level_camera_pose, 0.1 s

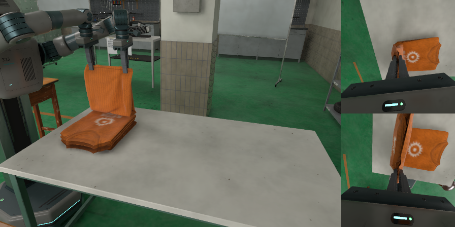R -422 304 1273, 2 100 7, -27 8 -96, 8. L -229 304 1217, 2 100 8, -26 8 -96, 6. Base. Camera 627, 1 41 91, 100 -1 0
R395576568502600507473508404008 L443576554502600508474508404006 B500500500

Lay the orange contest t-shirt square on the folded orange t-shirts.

R392580560503599512473512404005 L440580546502599512474512404004
